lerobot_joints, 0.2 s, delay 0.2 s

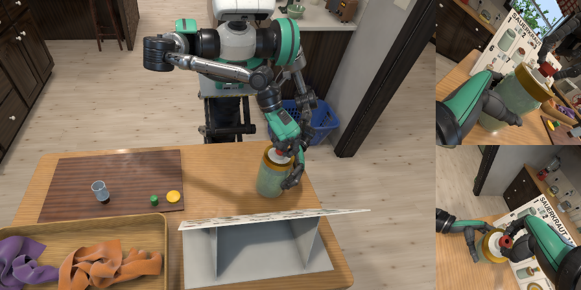R joints 119 21 -98 80 -84 59 -156, 584 40 207, 0 0 -100, 79 61 0, 24, tips 16 27 124, 24 66 125, 7 66 125, -9 41 57, -21 40 52. L joints 23 29 -23 109 46 -29 71, 583 49 90, 28 -94 -20, -96 -28 -1, 93, tips 14 8 124, 21 -101 126, 4 -99 126, -13 -98 123, -28 -94 107. Torso joints 234. Base. Camera 1069 -250 760, -67 14 -73, 15 99 5
{"right_j1.pos": 119.5, "right_j2.pos": 21.0, "right_j3.pos": -98.2, "right_j4.pos": 79.9, "right_j5.pos": -84.3, "right_j6.pos": 58.9, "right_j7.pos": -155.9, "right_grip.pos": 25, "right_thumb_x.pos": 15.5, "right_thumb_y.pos": 27.2, "right_thumb_z.pos": 124.2, "right_index_x.pos": 23.8, "right_index_y.pos": 65.9, "right_index_z.pos": 125.4, "right_middle_x.pos": 6.5, "right_middle_y.pos": 66.4, "right_middle_z.pos": 125.0, "right_ring_x.pos": -9.4, "right_ring_y.pos": 40.7, "right_ring_z.pos": 57.4, "right_little_x.pos": -21.2, "right_little_y.pos": 40.0, "right_little_z.pos": 52.3, "left_j1.pos": 23.3, "left_j2.pos": 28.5, "left_j3.pos": -22.7, "left_j4.pos": 108.6, "left_j5.pos": 46.0, "left_j6.pos": -29.1, "left_j7.pos": 71.2, "left_grip.pos": 97, "left_thumb_x.pos": 14.5, "left_thumb_y.pos": 8.3, "left_thumb_z.pos": 124.0, "left_index_x.pos": 20.5, "left_index_y.pos": -100.5, "left_index_z.pos": 125.6, "left_middle_x.pos": 3.7, "left_middle_y.pos": -98.8, "left_middle_z.pos": 126.1, "left_ring_x.pos": -12.6, "left_ring_y.pos": -97.9, "left_ring_z.pos": 122.7, "left_little_x.pos": -27.9, "left_little_y.pos": -94.1, "left_little_z.pos": 107.4, "t1.pos": 234.2, "forward.pos": 0.0, "left.pos": 0.0, "turn_left.pos": 0.0}

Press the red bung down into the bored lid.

{"right_j1.pos": 119.1, "right_j2.pos": 20.9, "right_j3.pos": -98.5, "right_j4.pos": 80.2, "right_j5.pos": -84.8, "right_j6.pos": 58.4, "right_j7.pos": -155.4, "right_grip.pos": 7, "right_thumb_x.pos": 18.6, "right_thumb_y.pos": 62.5, "right_thumb_z.pos": 109.6, "right_index_x.pos": 21.0, "right_index_y.pos": 46.7, "right_index_z.pos": 118.4, "right_middle_x.pos": 4.9, "right_middle_y.pos": 49.0, "right_middle_z.pos": 116.9, "right_ring_x.pos": -10.4, "right_ring_y.pos": 41.7, "right_ring_z.pos": 56.5, "right_little_x.pos": -21.3, "right_little_y.pos": 41.1, "right_little_z.pos": 51.2, "left_j1.pos": 23.5, "left_j2.pos": 28.6, "left_j3.pos": -22.7, "left_j4.pos": 108.5, "left_j5.pos": 46.2, "left_j6.pos": -29.2, "left_j7.pos": 71.2, "left_grip.pos": 81, "left_thumb_x.pos": 13.8, "left_thumb_y.pos": -18.8, "left_thumb_z.pos": 127.0, "left_index_x.pos": 21.3, "left_index_y.pos": -90.8, "left_index_z.pos": 127.7, "left_middle_x.pos": 3.5, "left_middle_y.pos": -82.5, "left_middle_z.pos": 125.5, "left_ring_x.pos": -12.0, "left_ring_y.pos": -93.8, "left_ring_z.pos": 122.9, "left_little_x.pos": -27.9, "left_little_y.pos": -94.1, "left_little_z.pos": 107.6, "t1.pos": 234.1, "forward.pos": 0.0, "left.pos": 0.2, "turn_left.pos": 0.0}
